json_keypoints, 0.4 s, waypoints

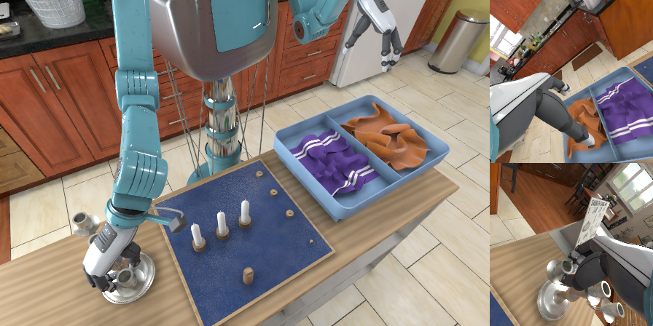R 417 -592 181, -1 0 -100, 3 -100 0, 19, tips 17 31 124, 24 69 126, 6 60 123. L 448 126 372, 0 0 -100, -100 0 0, 96, tips 15 12 123, 21 -106 124, 4 -106 125. Base. Camera 702 -559 713, -46 46 -75, 69 72 2
{"right": {"points": [418.3, -592.5, 301.2, 416.5, -573.1, 181.2, 417.6, -611.8, 181.2], "thumb": [17.3, 30.9, 124.2], "index": [24.5, 69.0, 126.2], "middle": [6.2, 60.2, 123.4]}, "left": {"points": [447.5, 126.3, 492.1, 389.6, 126.3, 372.0, 505.6, 126.3, 372.1], "thumb": [15.1, 12.0, 123.1], "index": [21.2, -105.7, 124.2], "middle": [4.1, -106.2, 125.3]}, "base": [0.0, 0.0, 0.000]}

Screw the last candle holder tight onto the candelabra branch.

{"right": {"points": [420.7, -591.4, 302.0, 419.0, -563.5, 182.1, 420.7, -618.8, 182.0], "thumb": [14.9, 19.0, 123.8], "index": [25.0, 76.2, 124.7], "middle": [6.7, 73.4, 124.2]}, "left": {"points": [448.0, 126.5, 491.8, 390.0, 126.5, 371.8, 506.0, 126.5, 371.8]}, "base": [0.1, 0.1, 0.000]}
